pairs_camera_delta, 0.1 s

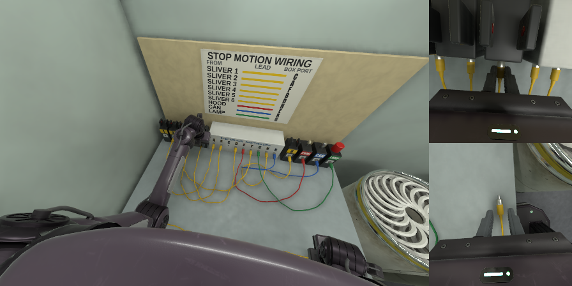R 359 405 497, 25 64 73, -21 77 -60, 27. L -71 9 772, 5 40 91, 98 16 -12, 13. Base. Head 10 52. Camera 680, 0 -62 -79

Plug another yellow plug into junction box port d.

R: position x=+0 y=+0 z=+0 rotation rx=-0.1 ry=+0.0 rz=+0.0 | L: position x=+2 y=-6 z=+4 rotation rx=+0.5 ry=+0.2 rz=-0.1 grip=-13 | base forward=+0 left=+0 turn_left=+0.0
